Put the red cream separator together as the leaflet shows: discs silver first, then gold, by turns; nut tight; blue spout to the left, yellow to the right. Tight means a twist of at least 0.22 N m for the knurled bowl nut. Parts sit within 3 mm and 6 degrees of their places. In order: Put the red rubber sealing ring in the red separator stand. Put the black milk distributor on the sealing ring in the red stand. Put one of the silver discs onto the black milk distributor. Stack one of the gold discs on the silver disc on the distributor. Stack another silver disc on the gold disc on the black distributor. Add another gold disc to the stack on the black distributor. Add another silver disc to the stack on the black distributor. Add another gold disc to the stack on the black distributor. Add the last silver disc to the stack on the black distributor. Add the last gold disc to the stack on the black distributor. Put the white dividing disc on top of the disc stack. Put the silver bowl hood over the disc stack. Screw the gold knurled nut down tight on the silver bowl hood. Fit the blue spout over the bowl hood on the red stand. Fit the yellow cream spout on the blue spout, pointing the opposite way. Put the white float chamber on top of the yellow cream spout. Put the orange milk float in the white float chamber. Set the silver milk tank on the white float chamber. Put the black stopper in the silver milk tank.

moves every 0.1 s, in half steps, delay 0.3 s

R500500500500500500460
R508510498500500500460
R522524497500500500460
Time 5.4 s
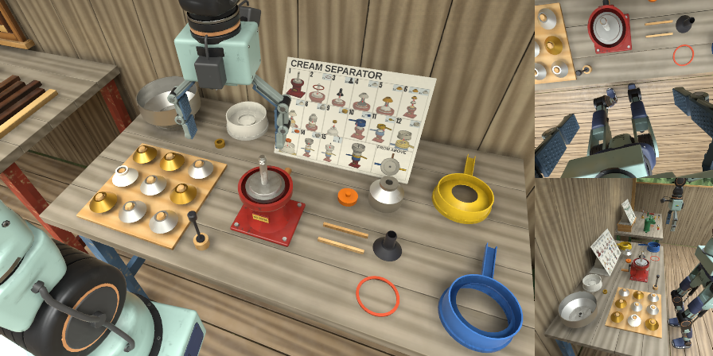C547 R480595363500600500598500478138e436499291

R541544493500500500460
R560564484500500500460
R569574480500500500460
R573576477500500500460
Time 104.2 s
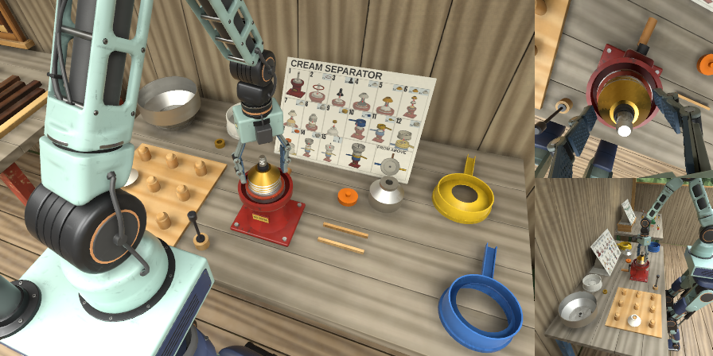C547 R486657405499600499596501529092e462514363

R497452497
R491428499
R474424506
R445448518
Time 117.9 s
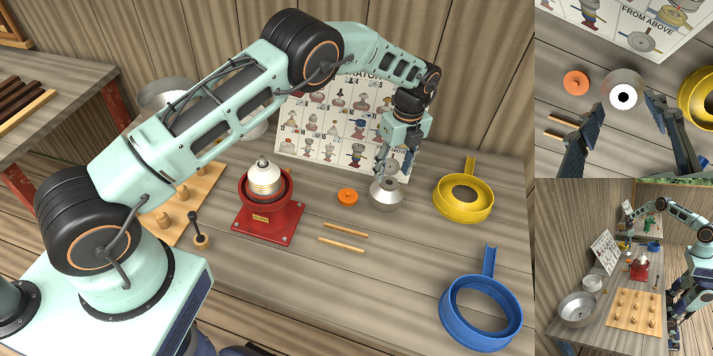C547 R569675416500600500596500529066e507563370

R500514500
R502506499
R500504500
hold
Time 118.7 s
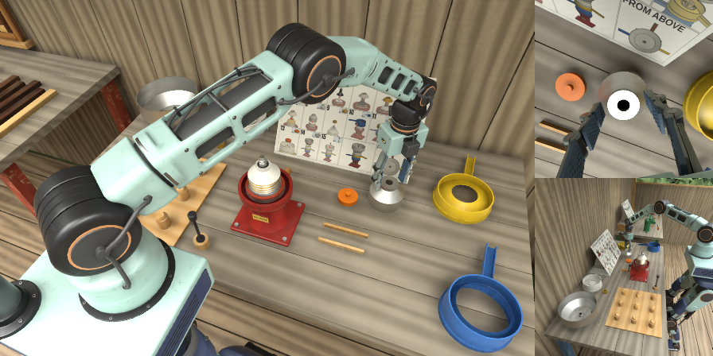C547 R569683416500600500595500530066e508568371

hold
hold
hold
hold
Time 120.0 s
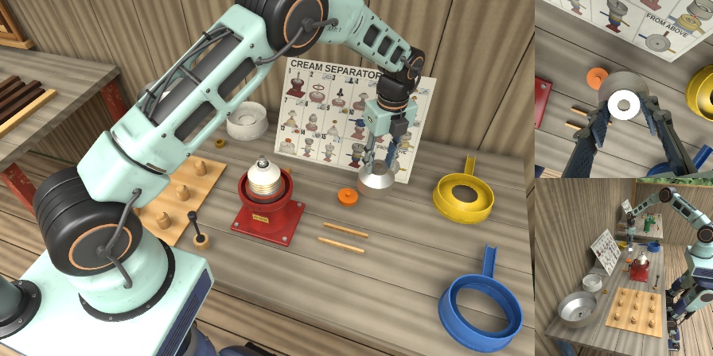C547 R556663414501600501595499530047e500547368

R416430490
R416426488
R415426486
R415428486
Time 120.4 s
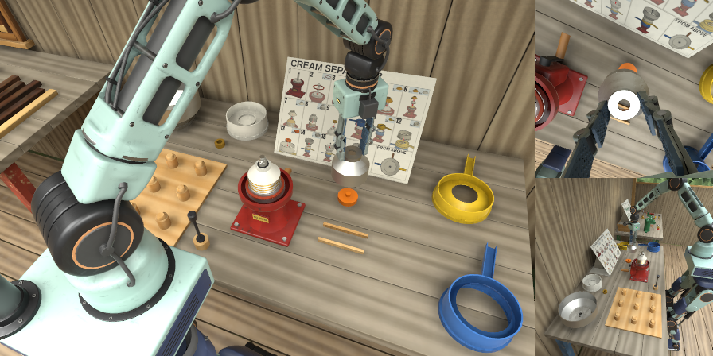C547 R538647412501600501596499529047e487528363

R414430485
R411432482
R408438480
R405450484
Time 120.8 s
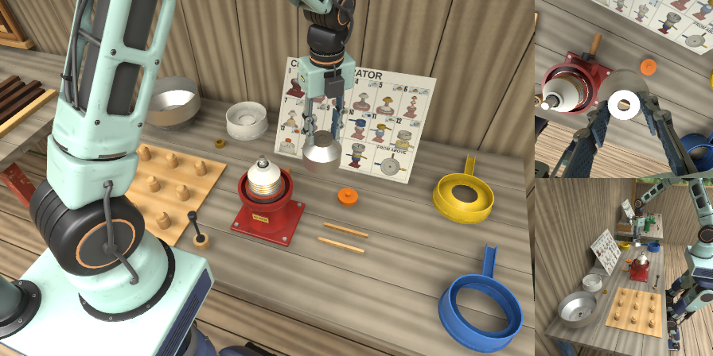C547 R519632409501600501596499529047e472514355

R404464486
R416486490
R434508492
R461538498
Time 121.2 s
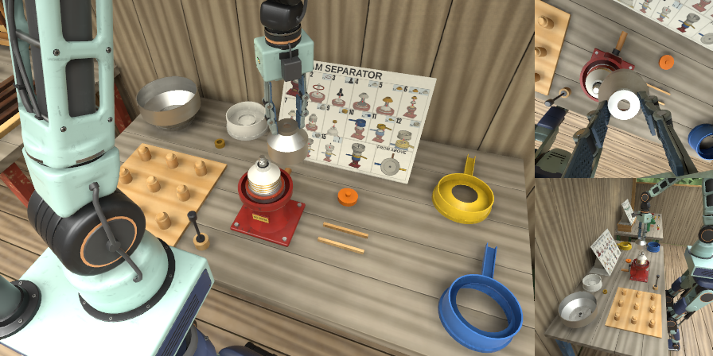C547 R499620405501600501596499529047e457504344

R484560502
R497562503
R499548503
R498526501
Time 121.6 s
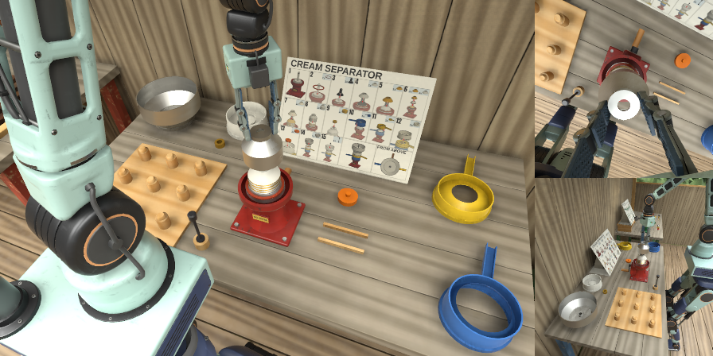C547 R487624403500600500596500529047e451502341

hold
hold
hold
R500508500
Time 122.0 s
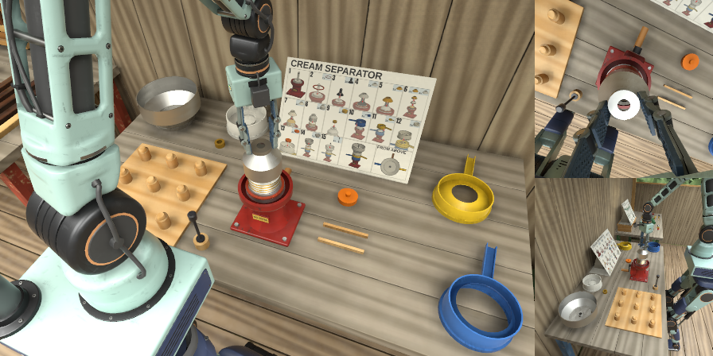C547 R486633404500600500596500529047e455504346

R500520500
R498526501
R497526499
R499524498
R500524500
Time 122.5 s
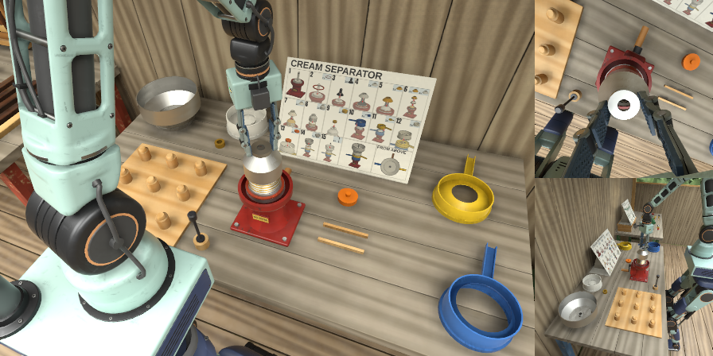C547 R486635404500600500596500529047e456505348

R500526500
R499526496
R499520496
R499512498500500500500
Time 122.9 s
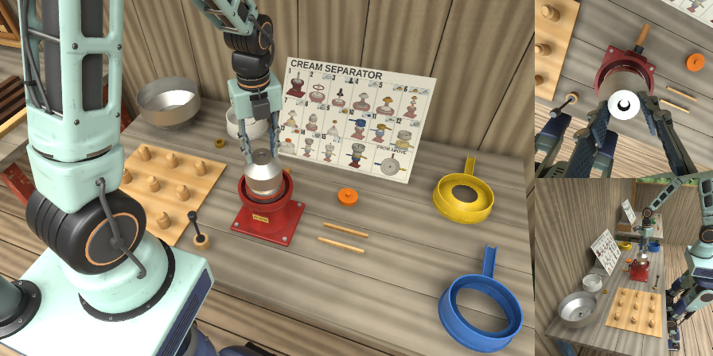C547 R486641404500600500596500529047e458507351

hold
R499500498
hold
hold
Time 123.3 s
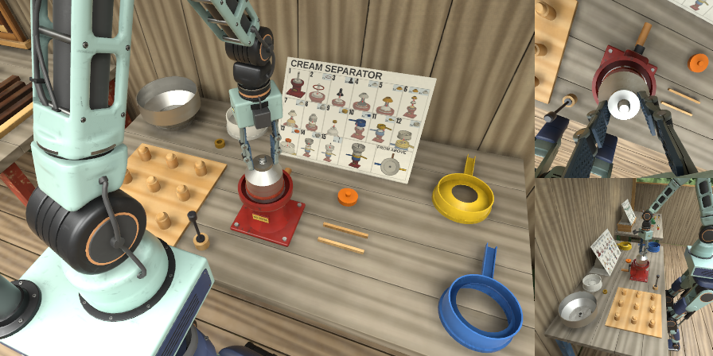C547 R486646404500600501596500529047e460508354

R499500498500500500514
R499500498500500500513
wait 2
R501490502
R503472501
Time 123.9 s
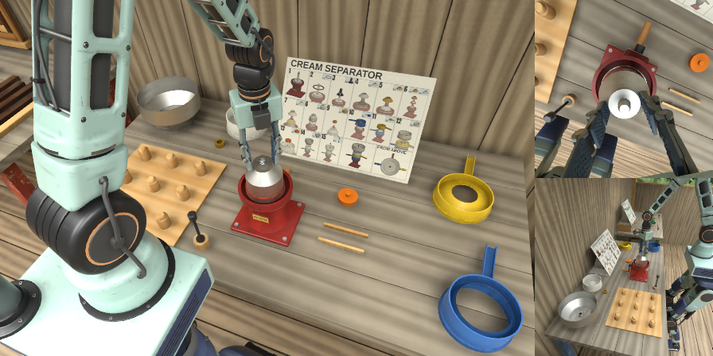C547 R486646404500600501596500529055e460508354

R501456504
R497446510
R491460521
R482490535
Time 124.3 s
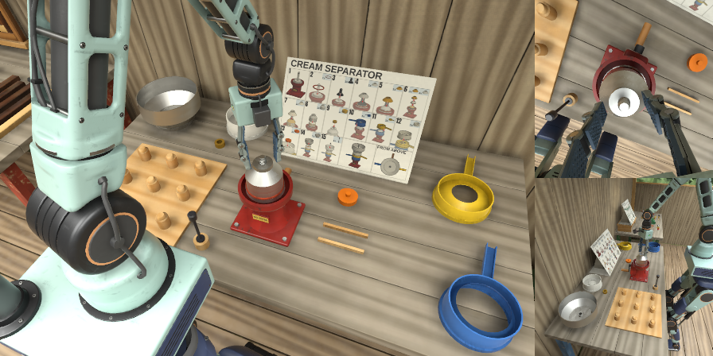C547 R486643404500600501596500529060e459507352

R471520552498502501500
R460538567
R455546576500502500490
R454548580502504499500
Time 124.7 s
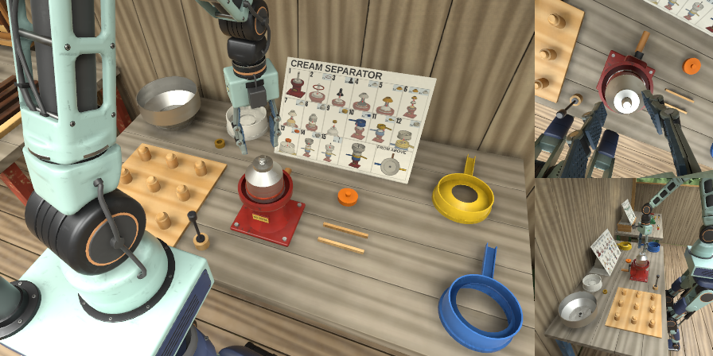C547 R484636408500600501596500529060e456506350

R457550582
R459552581502502499500
R461554580
R460556578503502501500
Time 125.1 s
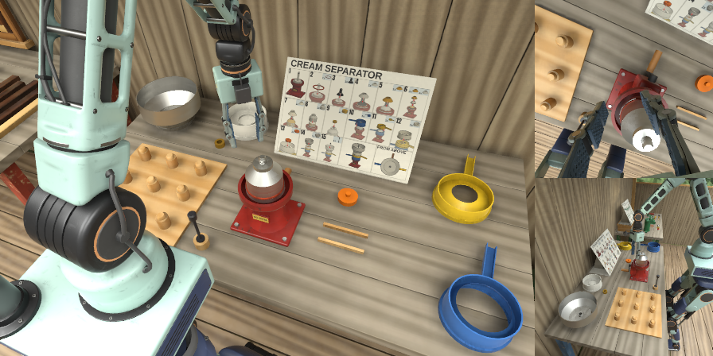C547 R475645424500600500596500527051e457513365

R460556578503504501500
R459552576
R459552576502502499500
R459554576502502499500
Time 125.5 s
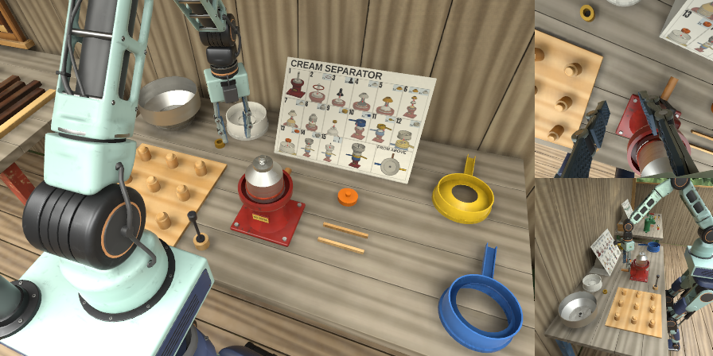C547 R466657442500600500597500526050e456525381

R461554576
R464554577503502501500
R464552577503504501500
R462554578
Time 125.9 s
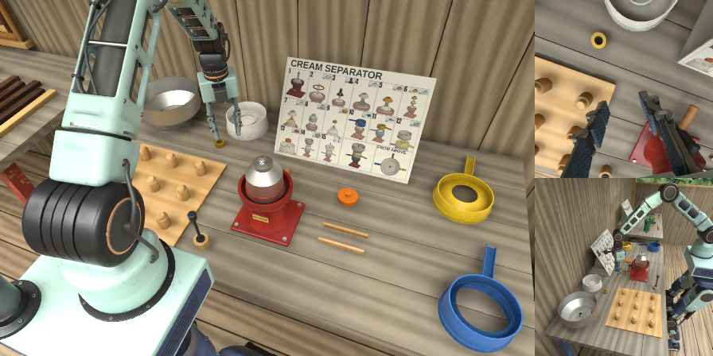C547 R458667456500600499597500524050e451540394

R468546565504502499500
R477532546
R489516526
R496506510
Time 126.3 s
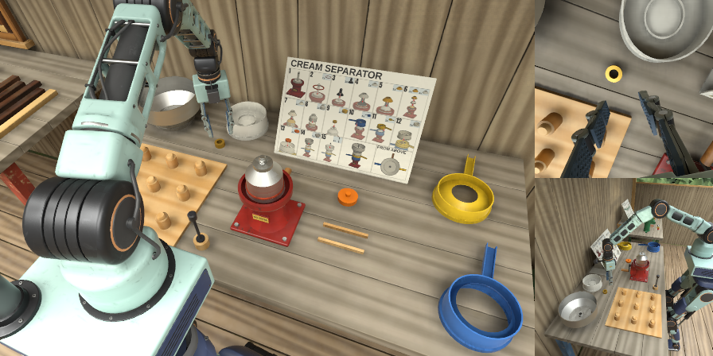C547 R448681475500600499598501522050e446559405

hold
hold
hold
R502516499
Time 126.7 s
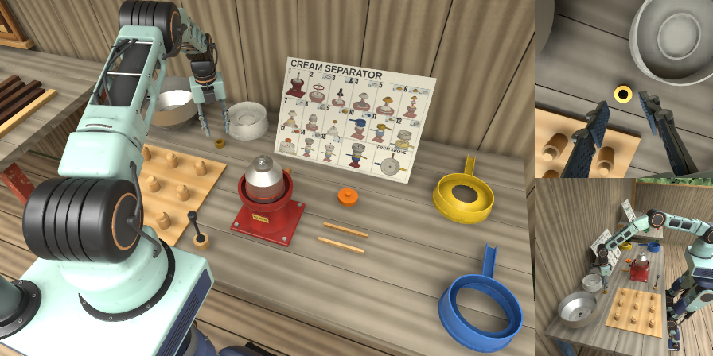C547 R445685482500600500598500521050e444568408

R500532500
R500544500498500501500
R499546503
R498540501
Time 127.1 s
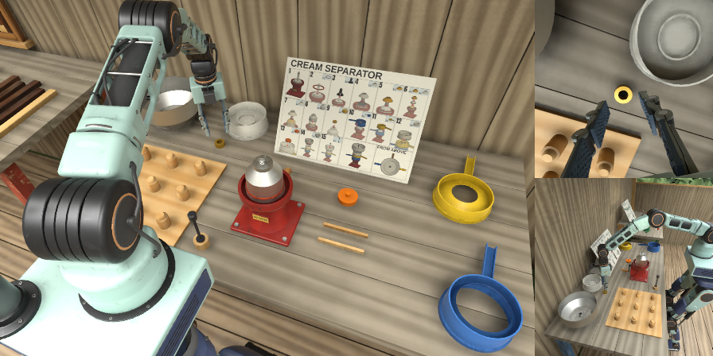C547 R445686482500600501598500521050e444569408

R496528501
R499516503
R501508502
hold
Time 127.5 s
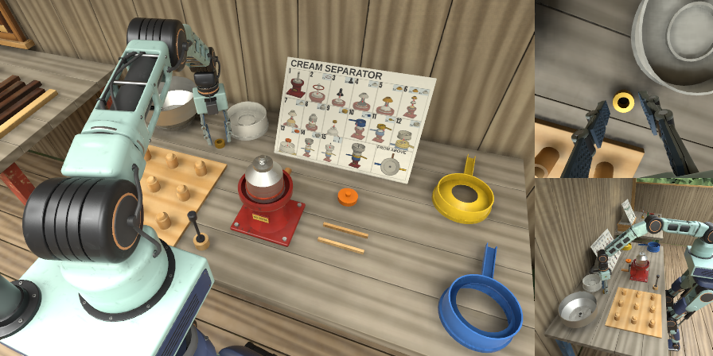C547 R445696482500600499598500521050e444577409

hold
hold
R500500500500500500471
hold
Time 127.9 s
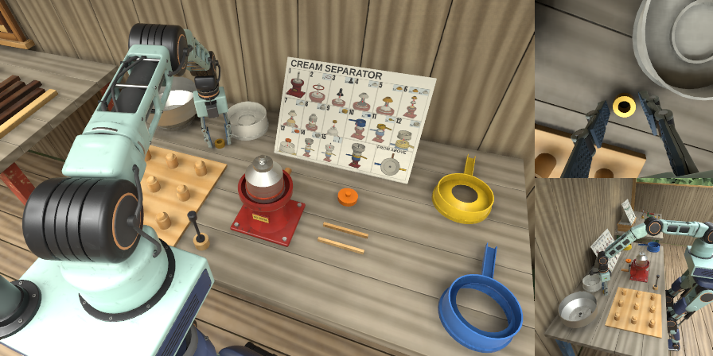C547 R445698482500600500598500521050e443579410

hold
hold
hold
hold
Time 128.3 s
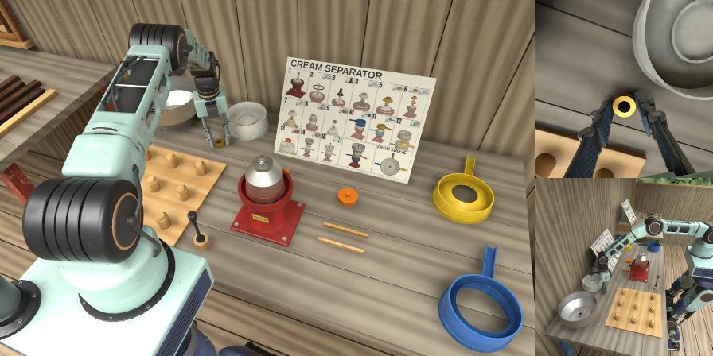C547 R445698482500600500598500521037e444579410

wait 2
R502478499
R502454495500498500500
R512432480500492500500
R521422460500486500500
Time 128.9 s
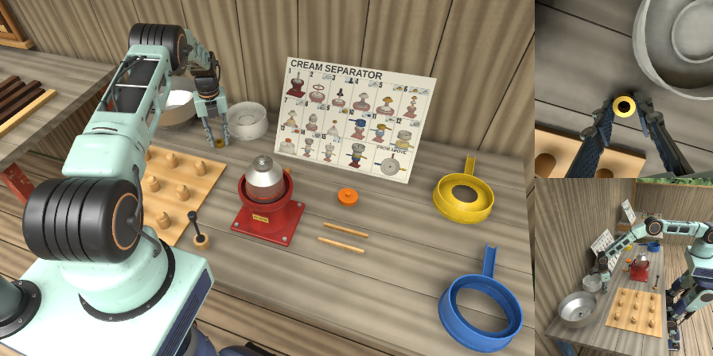C547 R445698482500600500598500521033e444579410

R531424443500480500500
R536434428498474501500
R539440420496472501500
R541442419498472501500
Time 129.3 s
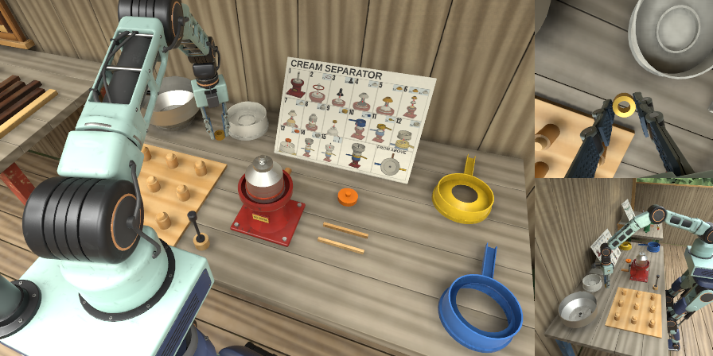C547 R448683476500600501596500529033e446563406

R544440420498472501500
R546436421497472499500
R544438422497472499500
R544440420497472499500
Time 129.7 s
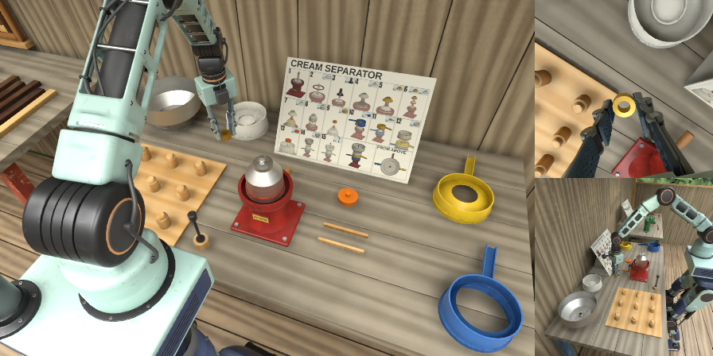C547 R457670459500600502588500548033e453542396

R543438418496472501500
R542438421496474501500
R539440424498474501500
R537440425498472501500
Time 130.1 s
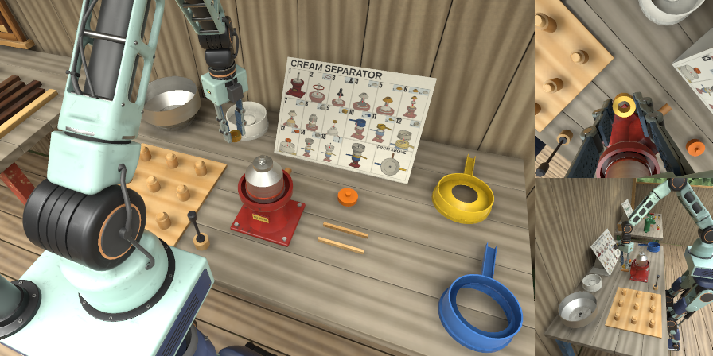C547 R466656441500600501575499566033e459526380

R539442424498472501500
R543446423498472501500
R541462419498472501500
R539480424498474501500
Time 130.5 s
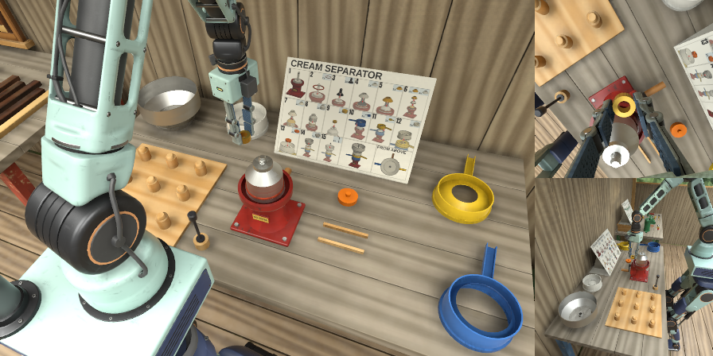C547 R475643424500600501560499580033e462514363

R533494442497480499500
R523504465497488499500
R509506486
R503502497
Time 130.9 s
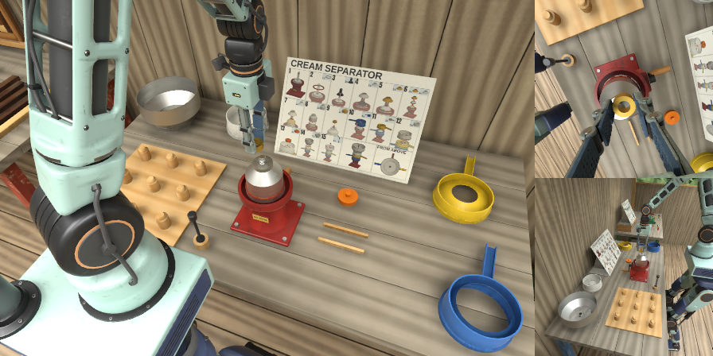C547 R484636407499600501542499591033e461506348

hold
hold
R502508499
R502516499502498499500
R500520500
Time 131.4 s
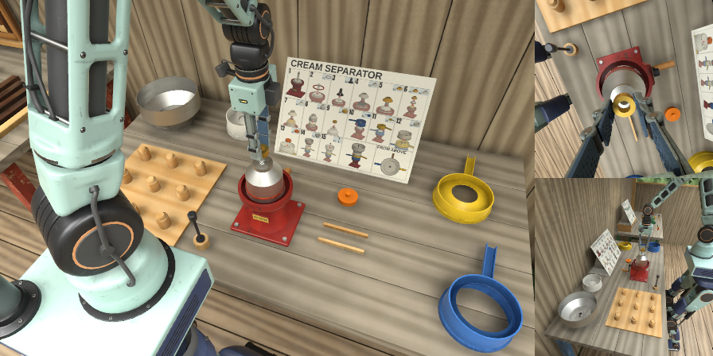C547 R486636404500600500539500592033e462506346

R499518498
R499514498
R502510499
R502506499
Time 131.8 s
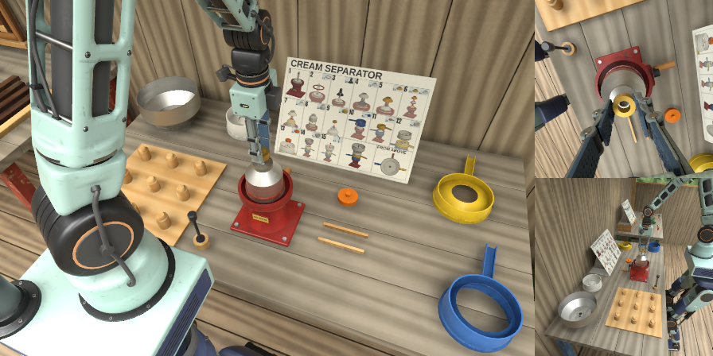C547 R486639404500600500538500592033e463507347

hold
hold
R502500499500546500500
R501500497500592500500
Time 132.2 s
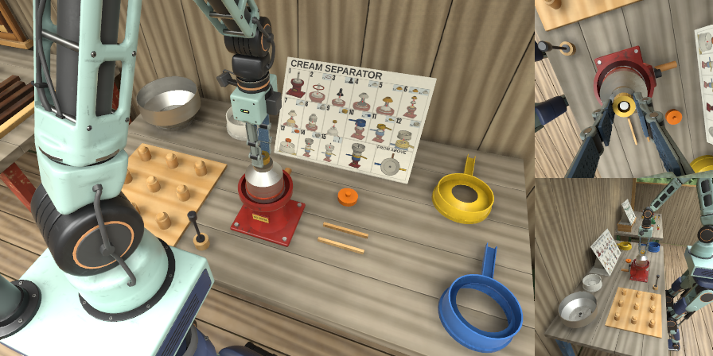C547 R486642404500600501539499592033e464507348

R501500497500610500500
R501500497500610500500
R499500496500610500500
R499500496498610501500
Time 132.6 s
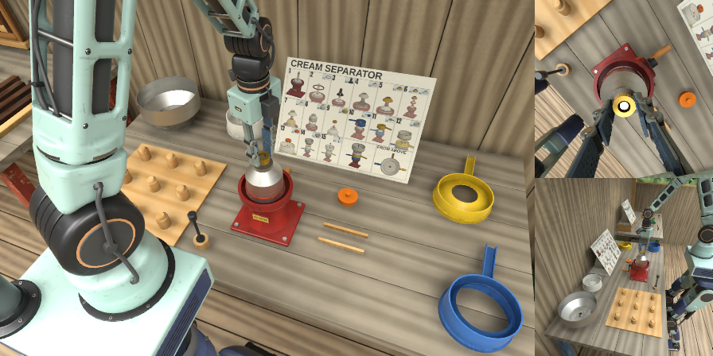C547 R486642404500600501574499567033e462507349

R499500496498610501500
R499500496498610501500
R497500497498610501500
R497500497500610500500
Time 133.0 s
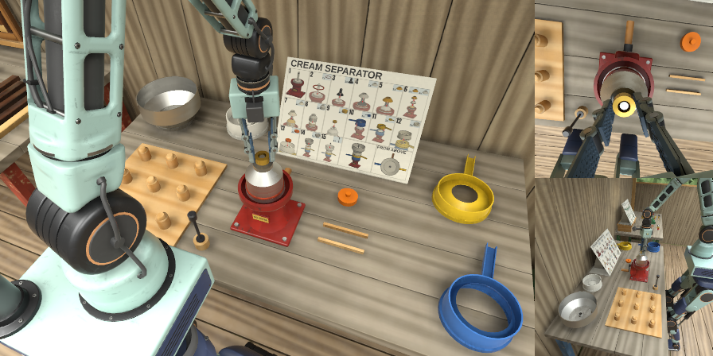C547 R486642404501600501600500490033e458507351

R497500497500610500500
R497500497501610502500
R497500497501608502500
R497500497501610502500
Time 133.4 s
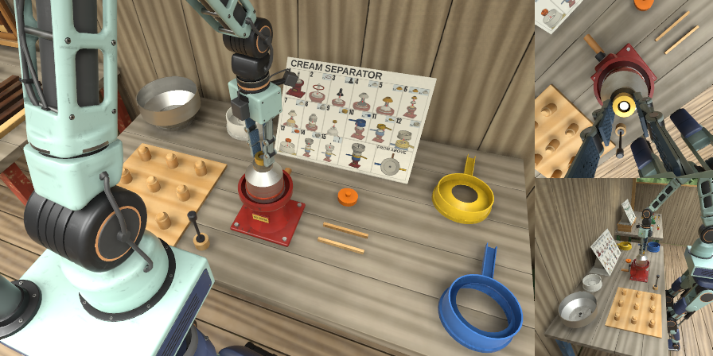C547 R487642404501600500559500420033e454507354

R497500497500610500500
R497502497500608500500
R497502499501610502500
R496502500501610502500
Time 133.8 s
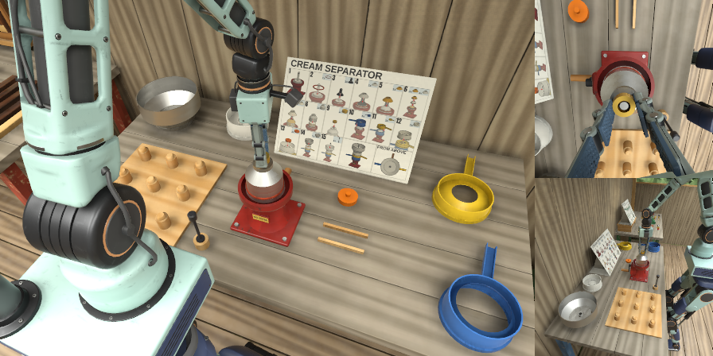C547 R487642404501600500481500402033e450507356

R496500500498612501500
R496500500498610501500
R497500499500608500500
R498500501500600500500
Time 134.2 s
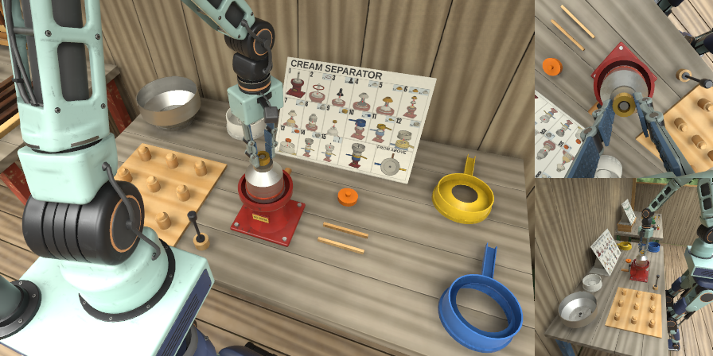C547 R486642404500600500414500448033e446508359

R498500501500562500500
R498500501500522500500
hold
hold
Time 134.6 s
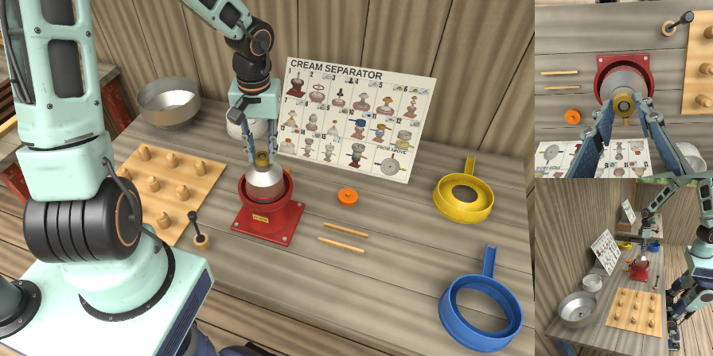C547 R486642404500600500402500521033e441509362

R498500501500500500514
R498500501500500500512
hold
hold
R502500499500476500500
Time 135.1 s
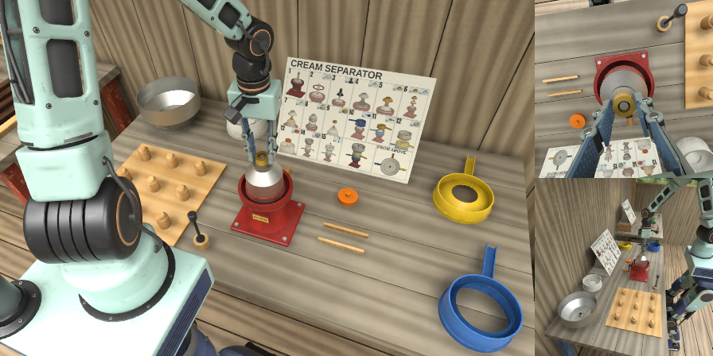C547 R486642404500600500403500525033e440509363

R502500499500434500500
R502500499500404500500
R502498499500398500500
R501500502500396500500
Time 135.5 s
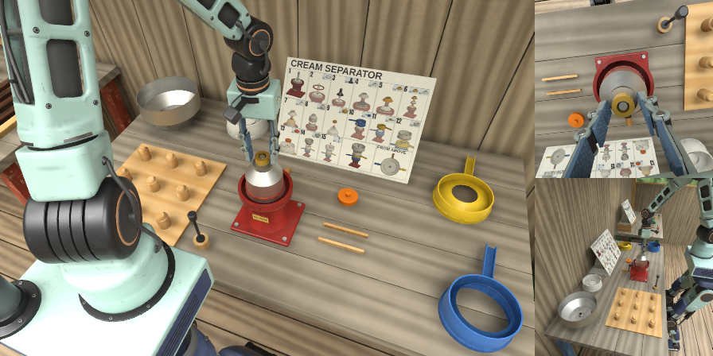C547 R486642404500600500402500518045e441509363

R501500502500396500500
R501500502500396500500
R500500500500396500500
R500500500498396501500
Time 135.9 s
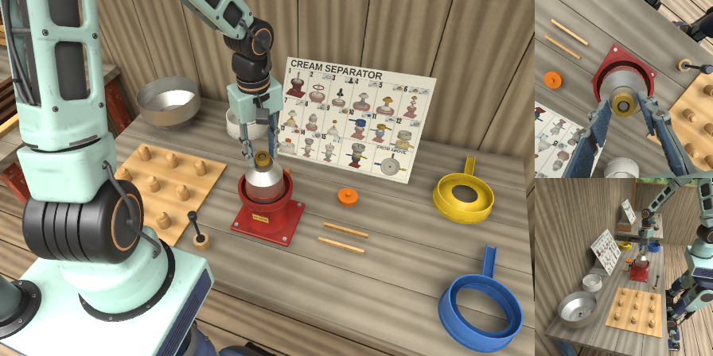C547 R486642404500600500416500446045e445508360

R500500500498398501500
R498500501500396500500
R497502499501396502500
R499500498500394500500
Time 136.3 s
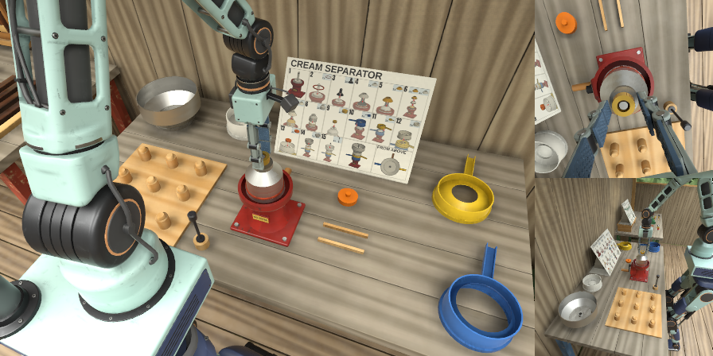C547 R486642404501600499480500402045e449507357

R502498499500398500500
R500498500500398500500
R500500500500396500500
R500500500500394500500
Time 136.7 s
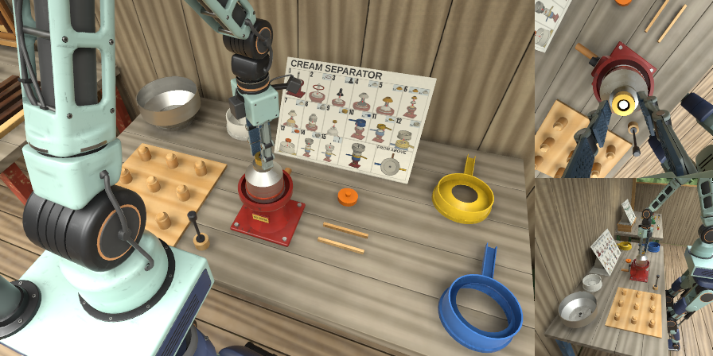C547 R486642404501600500557500418045e453507355

R500500500500394500500
R500500500500396500500
R502500499500398500500
R502500499500396500500
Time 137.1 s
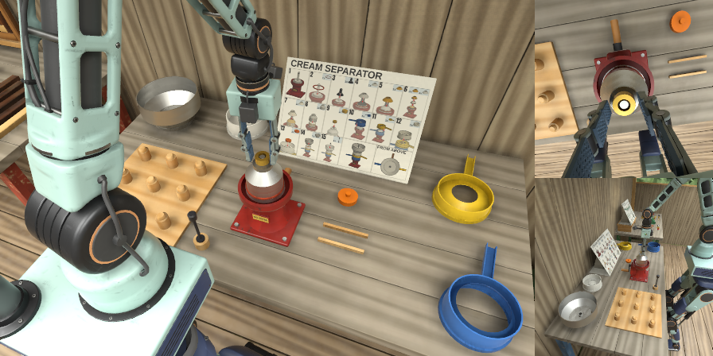C547 R486642404501600500598499483045e457507352

R500500500500396500500
R498500501500396500500
R498502501500396500500
R499502498500396500500
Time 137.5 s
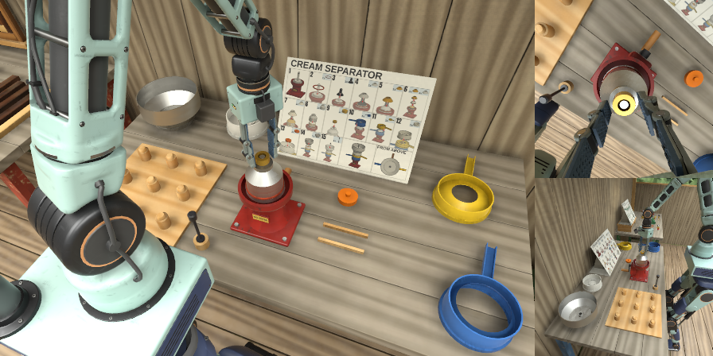C547 R486642404500600501581499558045e461507350

R500502500500394500500
R500500500500396500500
R500498500500396500500
R500498500500420500500
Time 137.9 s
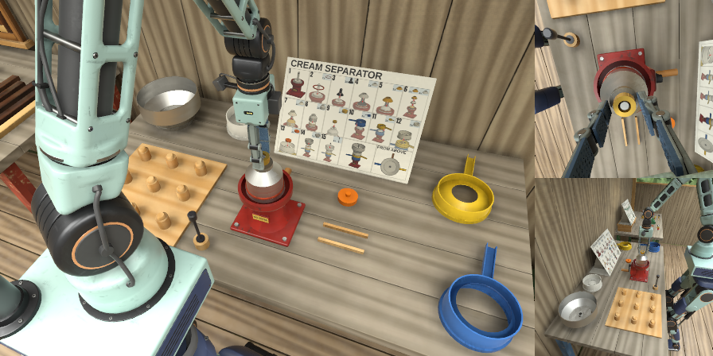C547 R486642404500600501515499599045e465508347

R500500500500462500500
hold
hold
R500500500500502500475
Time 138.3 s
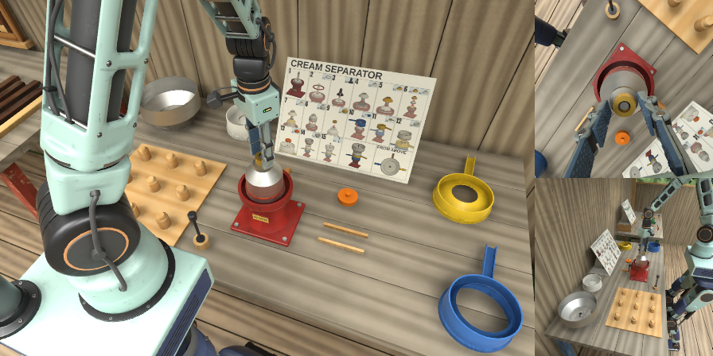C547 R486642404500600500445500584045e470509345

hold
hold
hold
hold
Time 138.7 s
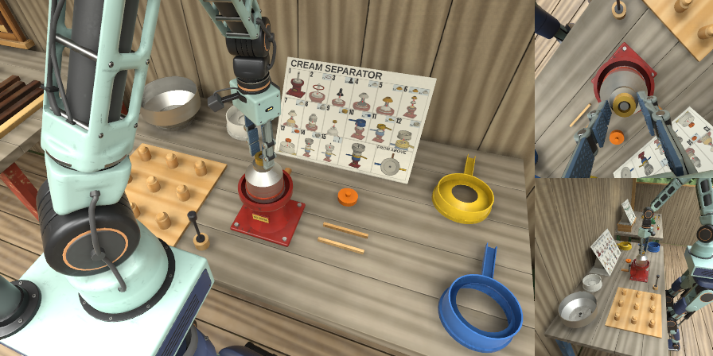C547 R486642404500600500442500582045e470509345

hold
hold
hold
R500500500500524500500
R500500500500566500500
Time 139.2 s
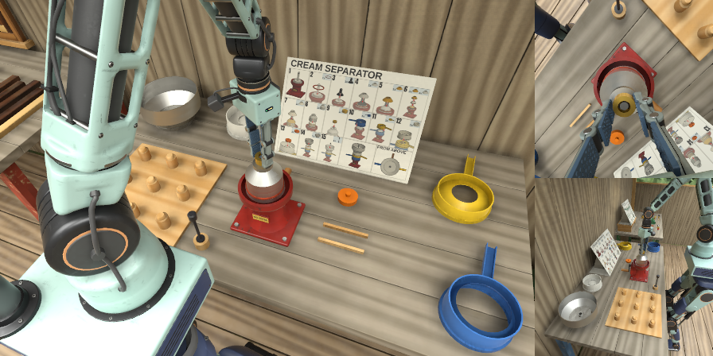C547 R486642404500600500442500582033e470509345

R500500500500594500500
R500500500500604500500
R500500500500606500500
R499500498500604500500
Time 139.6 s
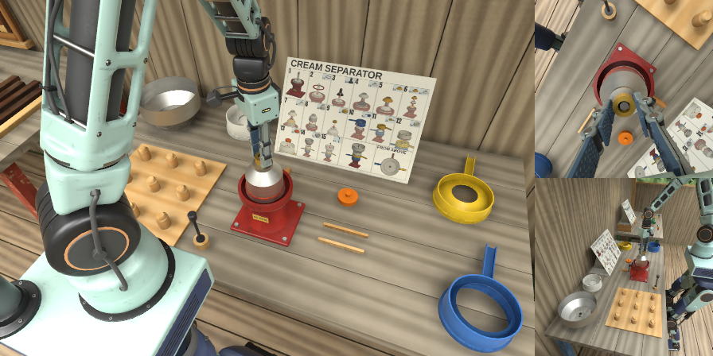C547 R486642404500600500462500593033e468508346

R499500498500602500500
R501500497500602500500
R500500496500604500500
R500500496500604500500
